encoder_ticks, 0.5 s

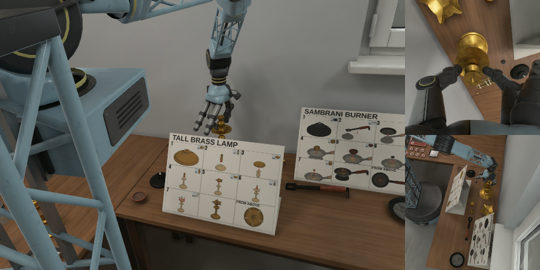R joints 30 83 38 71 -59 46 -125, 833 -116 208, 0 0 -100, -87 50 0, 45, tips 0 -36 176, 30 124 157, 0 33 178, -30 123 158. Torso joints 866. Camera -279 -336 805, 83 23 -50, 22 -97 -7
2389,2993,2480,2857,1379,2568,621,45,0,-36,176,30,124,157,0,33,178,-30,123,158,866

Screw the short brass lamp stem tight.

2389,2994,2480,2856,1379,2567,622,33,0,-30,176,30,124,157,0,27,178,-30,124,158,866
